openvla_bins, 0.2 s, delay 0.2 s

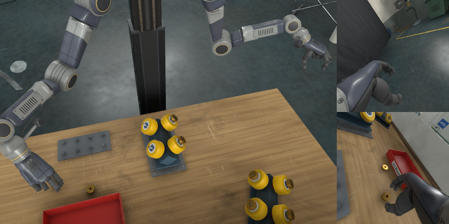R -390 233 889, 0 65 76, 81 44 -38, 44, tips 15 17 125, 24 76 125, 6 76 125, -10 40 66, -21 39 59. L 667 -208 1213, 21 73 65, -94 -5 35, 62, tips 15 -8 124, 24 -85 125, 6 -85 125, -10 -40 67, -21 -39 59. Base. Camera 870, 0 -65 -76

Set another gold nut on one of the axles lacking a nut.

128 131 132 128 128 128 117 128 128 128 128 128 128 128 128 128 128 128 128 128 128 128 128 128 128 128 128 128 165 128 128 128 128 128 128 128 128 128 128 128 128 128 128 128 128 128 128
